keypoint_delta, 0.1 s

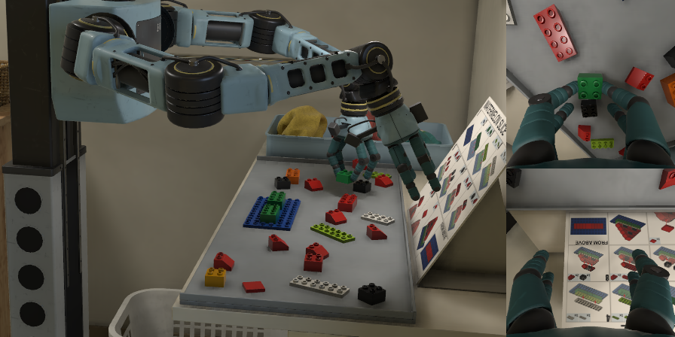R 302 384 1399, 48 88 -7, 13 0 99, 112, tips 19 -66 131, 19 66 131, -19 66 131, -19 -66 131. L 235 496 1846, 0 100 0, -78 0 63, 22, tips 18 18 132, 19 -20 132, -19 -34 131, -19 34 131. Base. Camera 559, 1 26 97, 100 -3 0

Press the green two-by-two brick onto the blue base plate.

R500500500500500500500500500t500500500i500500500m500500500r500500500 L469487476509499488490499511t500498500i500503499m500501500r500499500 B500500500
